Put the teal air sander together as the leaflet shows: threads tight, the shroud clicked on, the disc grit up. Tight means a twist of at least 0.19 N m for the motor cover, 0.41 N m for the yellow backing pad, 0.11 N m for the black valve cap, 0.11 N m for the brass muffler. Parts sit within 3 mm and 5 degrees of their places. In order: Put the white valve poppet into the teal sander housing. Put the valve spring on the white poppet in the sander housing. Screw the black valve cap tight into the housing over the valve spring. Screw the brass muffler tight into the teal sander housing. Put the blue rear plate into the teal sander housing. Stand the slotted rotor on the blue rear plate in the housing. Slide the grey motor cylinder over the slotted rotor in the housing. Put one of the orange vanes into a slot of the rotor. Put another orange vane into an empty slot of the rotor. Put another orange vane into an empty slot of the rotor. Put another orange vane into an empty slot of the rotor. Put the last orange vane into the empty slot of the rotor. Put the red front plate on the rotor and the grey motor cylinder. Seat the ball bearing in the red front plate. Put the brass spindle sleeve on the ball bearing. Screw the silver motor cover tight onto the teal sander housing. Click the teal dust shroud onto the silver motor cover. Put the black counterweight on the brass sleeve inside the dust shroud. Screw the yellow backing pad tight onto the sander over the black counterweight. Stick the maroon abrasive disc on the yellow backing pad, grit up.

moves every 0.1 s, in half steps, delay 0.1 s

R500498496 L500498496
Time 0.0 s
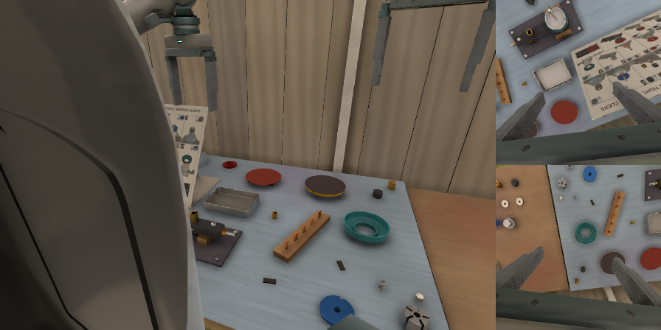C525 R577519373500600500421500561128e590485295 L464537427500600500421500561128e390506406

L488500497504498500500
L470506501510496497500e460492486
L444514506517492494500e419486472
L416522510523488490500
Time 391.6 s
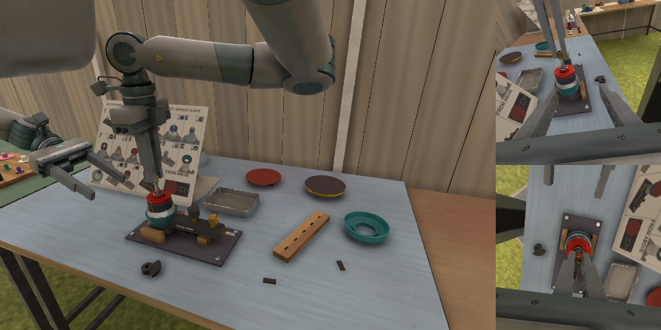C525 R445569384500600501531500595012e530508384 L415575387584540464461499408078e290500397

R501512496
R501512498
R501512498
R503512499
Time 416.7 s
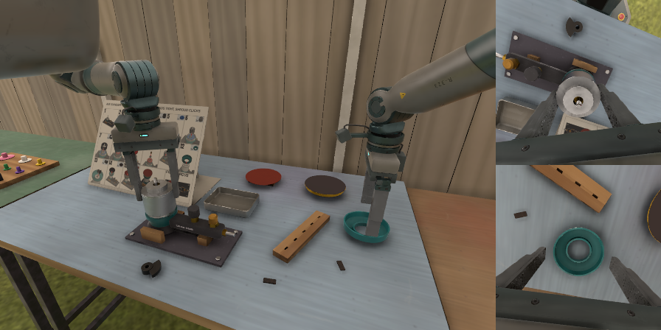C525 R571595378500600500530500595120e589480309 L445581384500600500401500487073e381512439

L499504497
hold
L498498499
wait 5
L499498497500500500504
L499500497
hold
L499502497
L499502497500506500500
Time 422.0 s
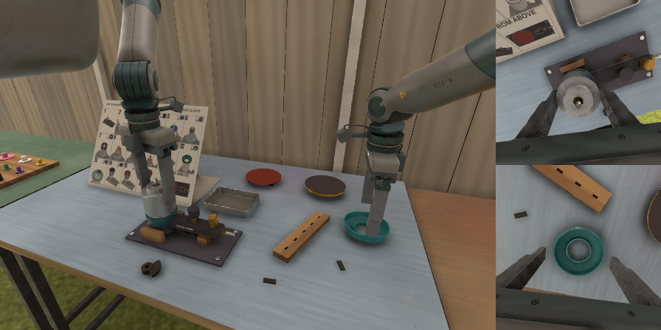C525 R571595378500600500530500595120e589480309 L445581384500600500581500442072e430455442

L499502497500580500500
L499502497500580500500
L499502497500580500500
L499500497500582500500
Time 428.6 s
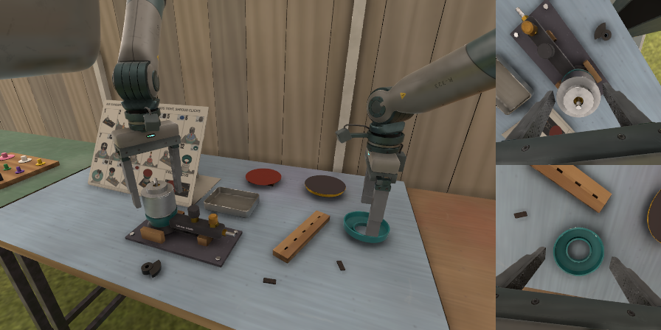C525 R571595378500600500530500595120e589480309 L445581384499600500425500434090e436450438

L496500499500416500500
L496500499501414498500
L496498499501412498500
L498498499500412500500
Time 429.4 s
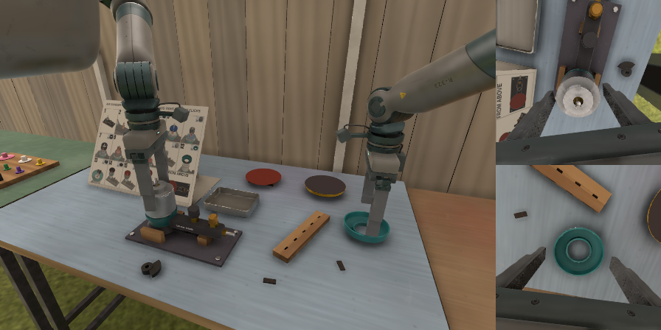C525 R571595378500600500530500595120e589480309 L445582384499600499505499400090e419464447

L496500499500414500500
L496498499501412498500
L496498499501412498500
L496498499500412500500
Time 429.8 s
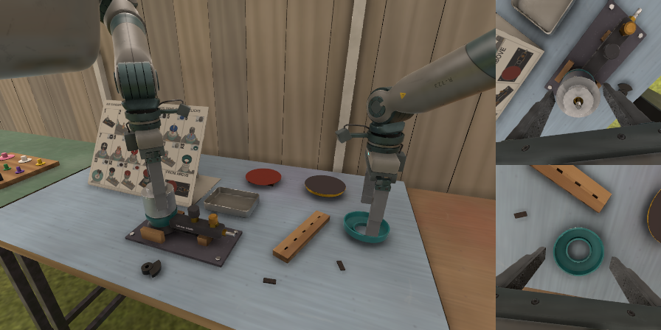C525 R571595378500600500530500595120e589480309 L445582384500600499549499413090e412472449

L496500499500412500500
L496500499500412500500
L498500499500412500500
L498498499500412500500
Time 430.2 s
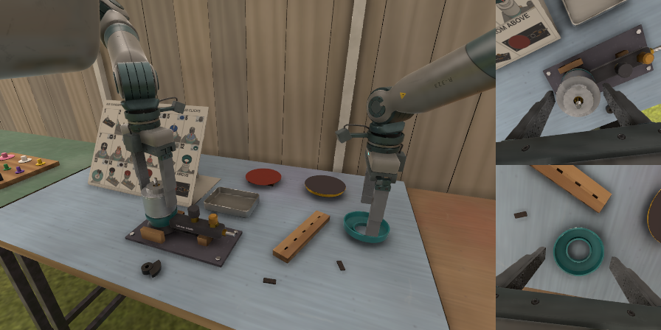C525 R571595378500600500530500595120e589480309 L445582384500600499583499444090e404480450

L498500499500412500500
L498498499500412500500
L498500499502412501500
L496500499502414501500
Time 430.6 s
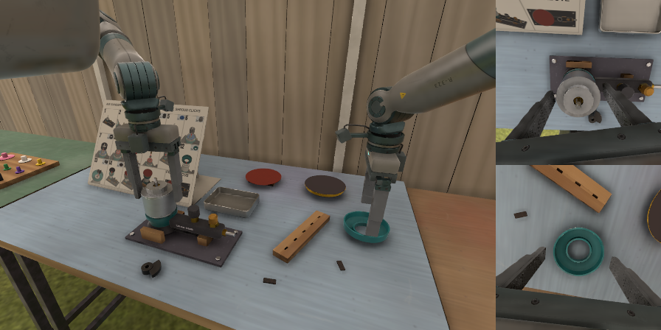C525 R571595378500600500530500595120e589480309 L445581384500600499599500487090e397488449

L496500499502414501500
L498498499501414498500
L498498499501412498500
L498500499501418498500
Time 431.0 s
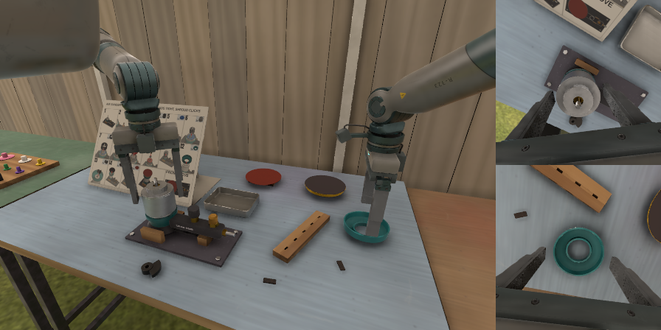C525 R571595378500600500530500595120e589480309 L445581384500600499595500532090e392496447

L498500499500440500500
hold
hold
L496498499
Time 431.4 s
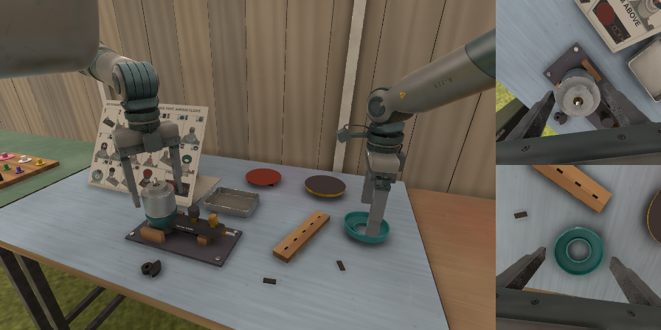C525 R571595378500600500530500595120e589480309 L445582384501600499580500560090e387502445

hold
hold
hold
L496500499500500500495
hold
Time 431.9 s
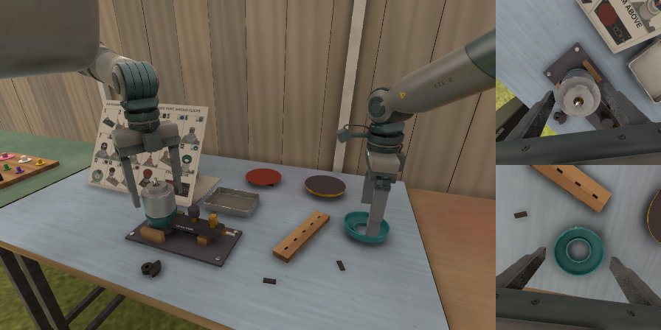C525 R571595378500600500530500595120e589480309 L445581384501600500580500561090e387502445

L498500499500500500495
L498498499500500500495
L498498499500500500495
L498498499500500500495
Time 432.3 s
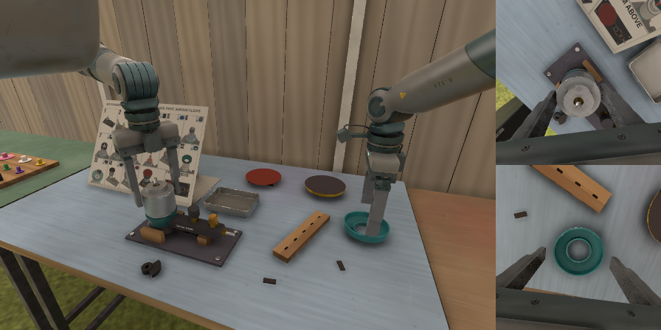C525 R571595378500600500530500595120e589480309 L445582384500600499579500561078e387502445

L498498499501500498495
L498498499501500498495
L496498499500500500495
hold
hold
L496498499500500500495
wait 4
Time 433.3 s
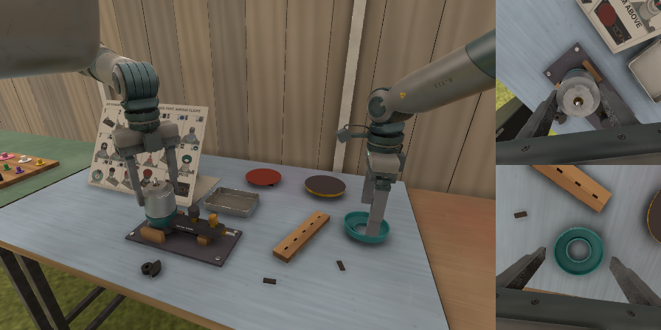C525 R571595378500600500530500595120e589480309 L445582384501600500579500561072e387502445

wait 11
L499498497
hold
hold
hold
L499498497500520500500
L498498499500552500500
L498500499500584500500
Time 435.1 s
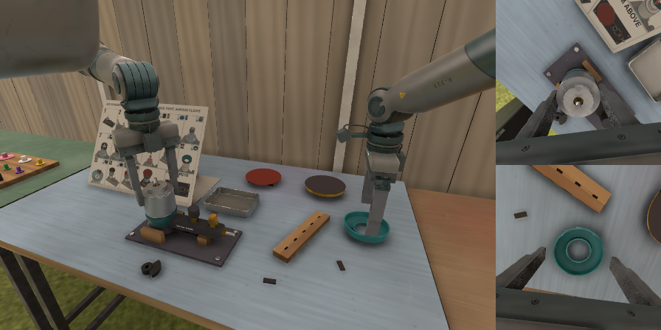C525 R571595378500600500530500595120e589480309 L445582384501600499582500558072e387502445

L498500499500602500500
L498500499500610500500
L498500499500612500500
L498500499501614498500
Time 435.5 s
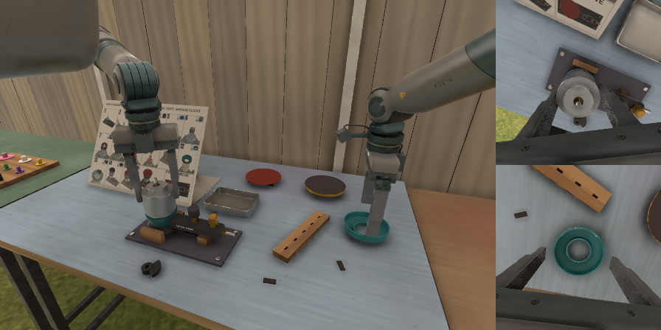C525 R571595378500600500530500595120e589480309 L445582384500600499600500509072e392494447

L496498499501614498500
L496498499501614498500
L497498497501612498500
L499498497501612498500
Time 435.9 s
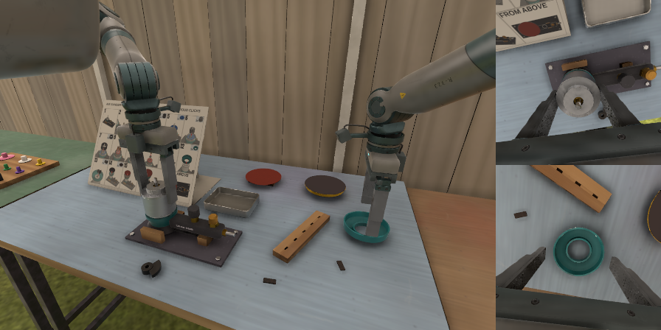C525 R571595378500600500530500595120e589480309 L445582384500600499587500452072e400485449

L499498497501612498500
L499498497501614498500
L498498499501614498500
L498498499500614500500
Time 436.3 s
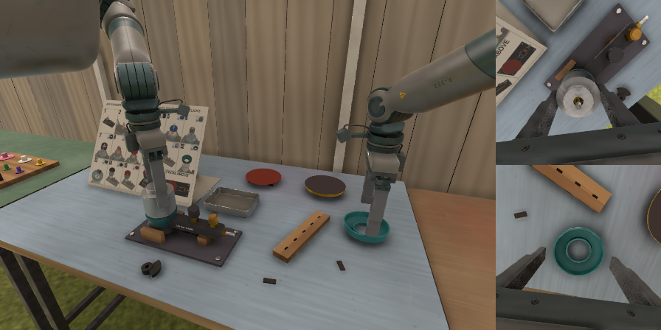C525 R571595378500600500530500595120e589480309 L445582384500600499545500411072e409475449

L496498499500614500500
L496498499500614500500
L496498499500614500500
L496498499500612500500
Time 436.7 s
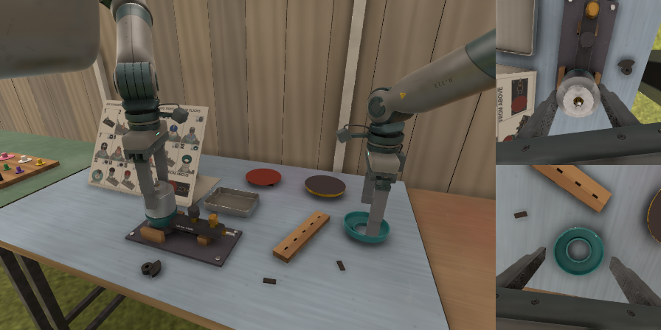C525 R571595378500600500530500595120e589480309 L445582384500600500487500401072e420464447

L496498499500612500500
L496498499500612500500
L496498499500592500500
L496498499500560500500
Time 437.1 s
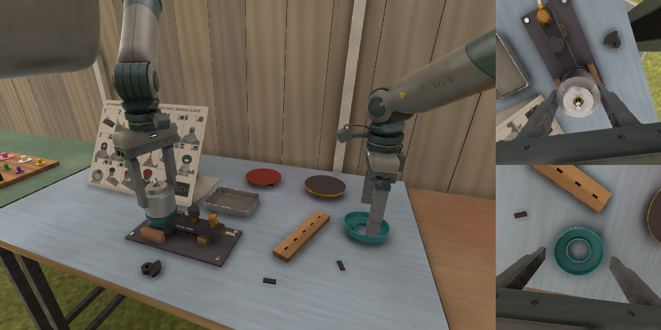C525 R571595378500600500530500595120e589480309 L445582384500600500434500425072e431454441

hold
hold
hold
hold
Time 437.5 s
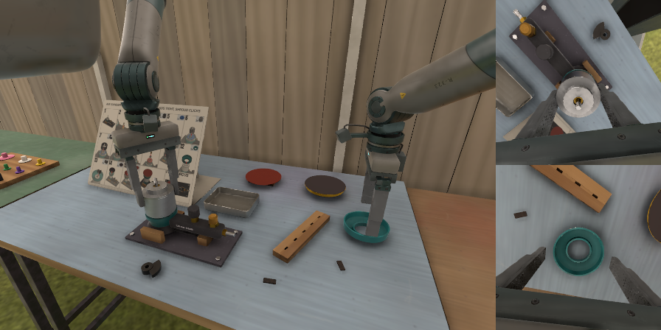C525 R571595378500600500530500595120e589480309 L445582384500600500421500439072e436450438

L496498499500500500518
hold
hold
L498500499
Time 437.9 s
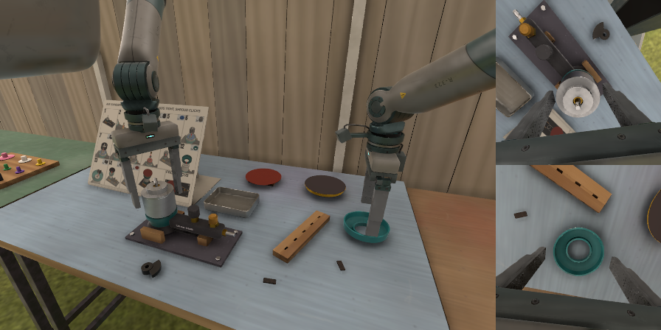C525 R571595378500600500530500595120e589480309 L445582384500600500421499439090e436450438

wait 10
L498498499500494500500
L498498499500472500500
L498498499500446500500
L496498499500426500500
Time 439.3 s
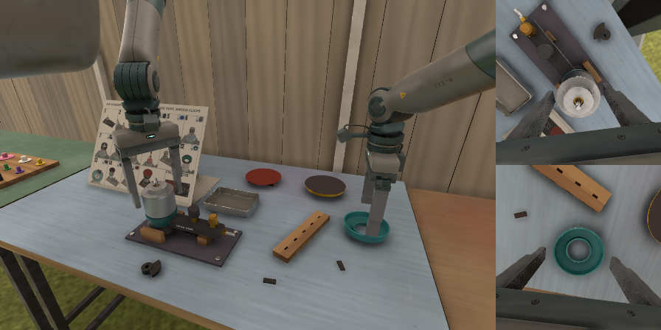C525 R571595378500600500530500595120e589480309 L445582384499600500423499436090e435450438

L496498499500416500500
L496500499501414498500
L496500499501412498500
L496500499501412498500
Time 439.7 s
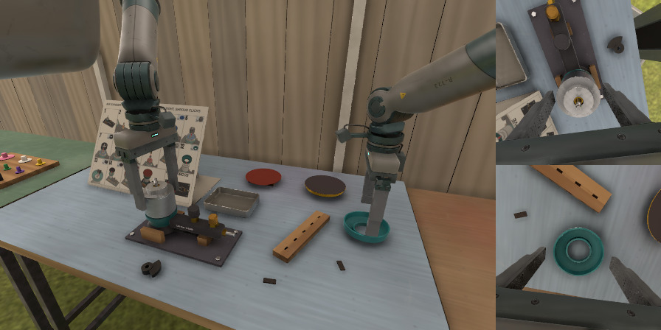C525 R571595378500600500530500595120e589480309 L445582384499600499454499411090e428456443

L496498499500412500500
L496498499500412500500
L496498499500414500500
L498500499500412500500
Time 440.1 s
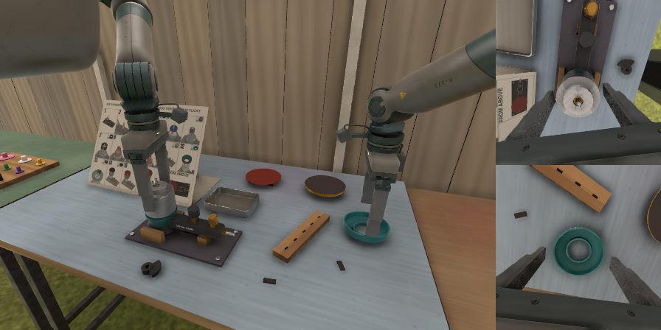C525 R571595378500600500530500595120e589480309 L445582384500600499499499400090e419464447

L496500499500414500500
L498500499500412500500
L498500499500412500500
L496500499500412500500
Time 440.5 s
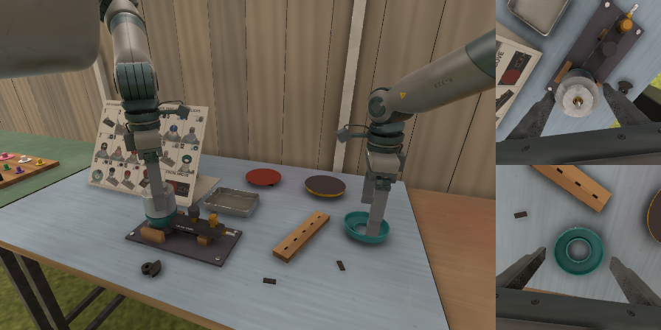C525 R571595378500600500530500595120e589480309 L445582384500600499544499410090e411472449

L496500500500412500500
L496498500501412498500
L496498499501412498500
L498498499503412499500
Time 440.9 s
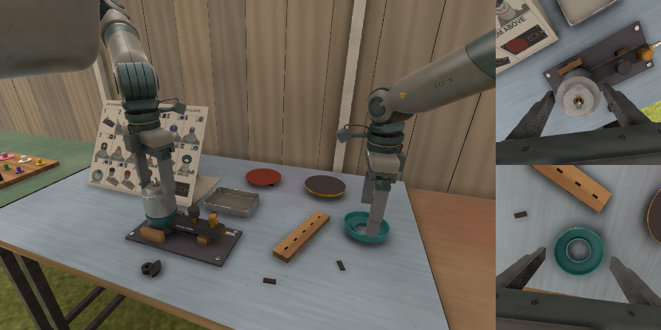C525 R571595378500600500530500595120e589480309 L445582384500600499580499439090e403481450

L498500499500414500500
L498500499500412500500
L498500499500412500500
L498498499500412500500
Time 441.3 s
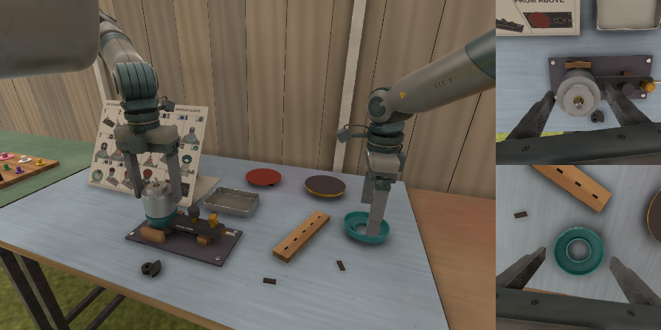C525 R571595378500600500530500595120e589480309 L445582384501600499598499481090e397489449

L498500499500412500500
L498498499500412500500
L498500499500412500500
L498498499500418500500
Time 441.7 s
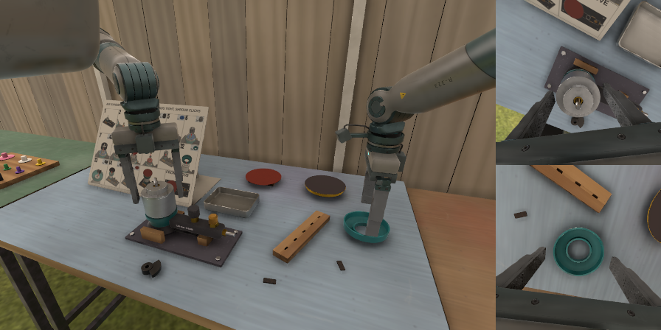C525 R571595378500600500530500595120e589480309 L445582384501600499596500528090e391496447

L496500499500442500500
L496500499502466501500
hold
hold
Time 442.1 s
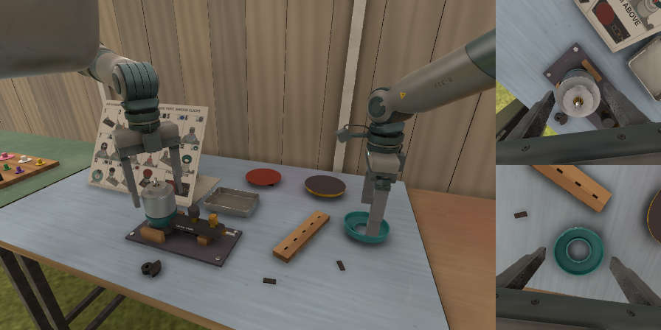C525 R571595378500600500530500595120e589480309 L445582384501600499580500560090e387502445

hold
hold
hold
L496498499500500500495
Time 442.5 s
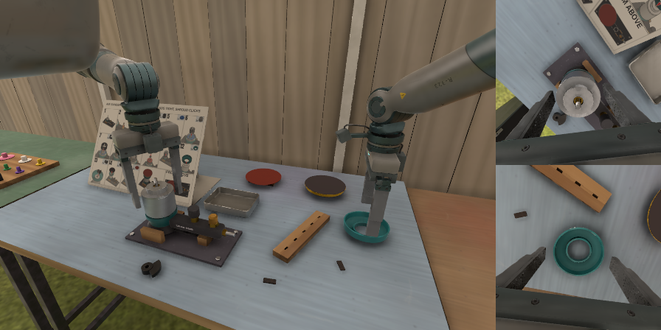C525 R571595378500600500530500595120e589480309 L445582384500600500579500561090e387503444

hold
L498498499500500500495
hold
L498498499501500498495
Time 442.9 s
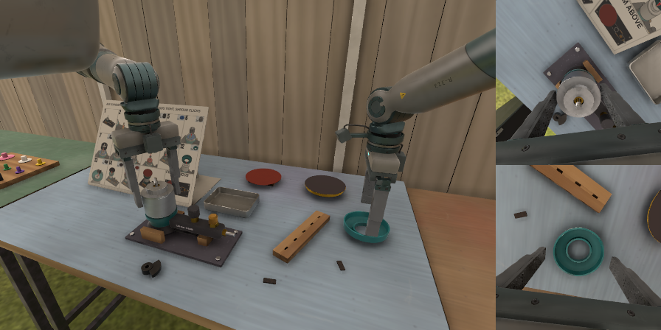C525 R571595378500600500530500595120e589480309 L445582384500600500579500561080e387503444

hold
L496498499501500498495
hold
L496500499500500500495
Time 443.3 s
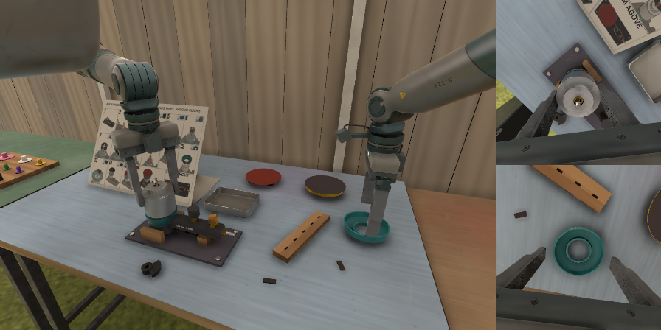C525 R571595378500600500530500595120e589480309 L445582384501600500579499561072e387503444

hold
hold
hold
hold
hold
L498498499
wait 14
L498498499500508500500
L498498499500538500500
L498500499500570500500
L496500499500594500500
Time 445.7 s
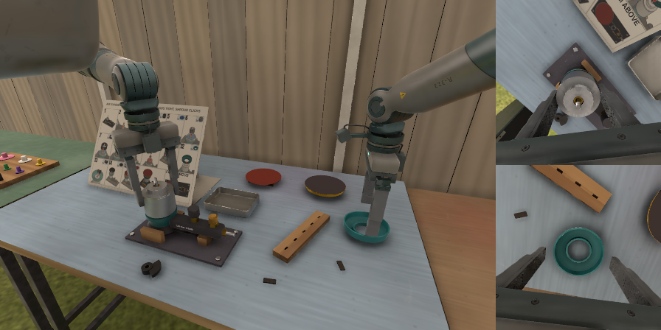C525 R571595378500600500530500595120e589480309 L445582384501600500584499554072e388502445

L496500499500606500500
L496500499500612500500
L496500499500612500500
L496500499500614500500
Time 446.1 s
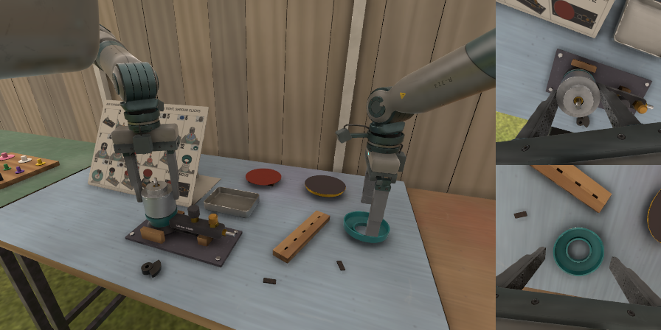C525 R571595378500600500530500595120e589480309 L445582384501600500600499502072e393494447

L496498499500614500500
L496498499500614500500
L496498499500612500500
L498498499501612498500
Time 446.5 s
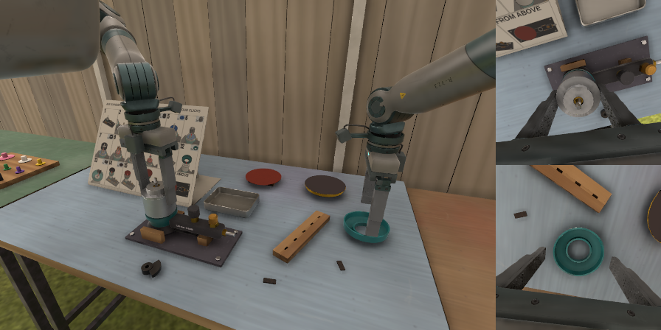C525 R571595378500600500530500595120e589480309 L445582384500600499584499445072e401484449

L498498499501612498500
L498498499501614498500
L498498499501614498500
L498498499501614498500
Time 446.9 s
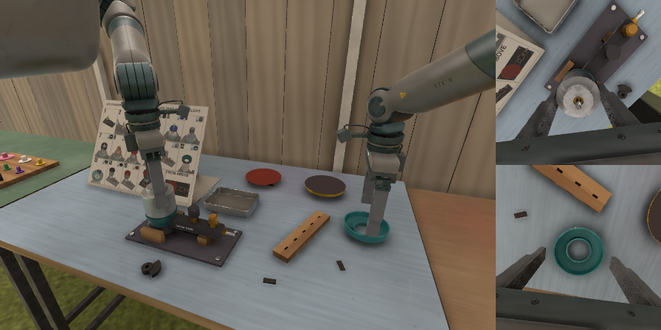C525 R571595378500600500530500595120e589480309 L445582384500600499539499408072e410474449

L498498499501614498500
L498498499500614500500
L498498499500614500500
L498498499500612500500
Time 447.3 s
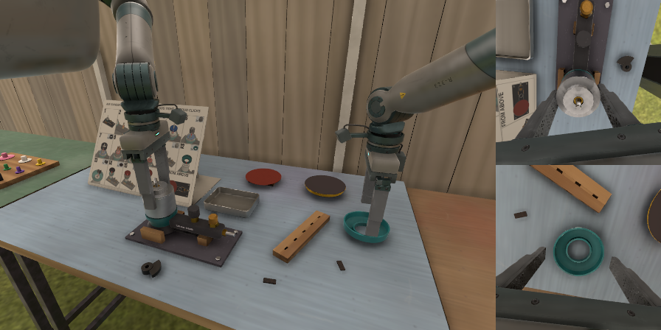C525 R571595378500600500530500595120e589480309 L445582384500600499480499402072e420463446

L498498499500612500500
L498498499502604501500
L496498499502576501500
L498498499502544501500
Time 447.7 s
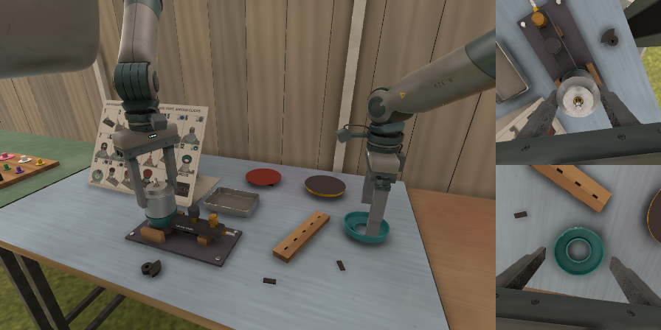C525 R571595378500600500530500595120e589480309 L445582384500600499430499429072e432453440

hold
hold
hold
hold
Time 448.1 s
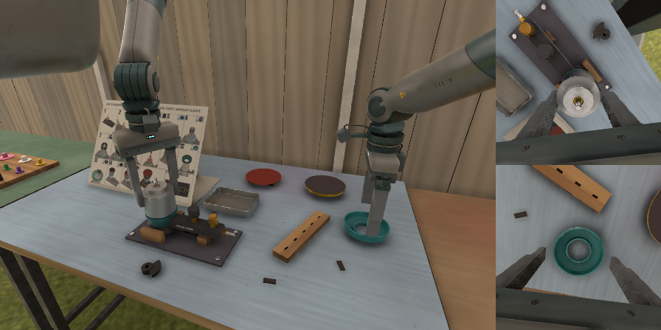C525 R571595378500600500530500595120e589480309 L445582384499600500421499439072e436450437

L498498499500500500518
hold
hold
L496500499
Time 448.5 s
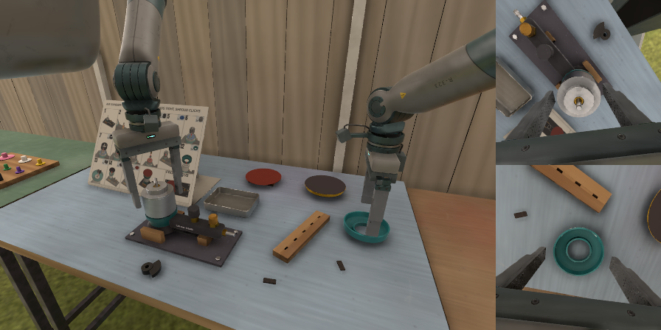C525 R571595378500600500530500595120e589480309 L446582384499600500421499439090e436450437

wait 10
L496498499500494500500
L496498499500472500500
L496498499500446500500
L496500499500426500500
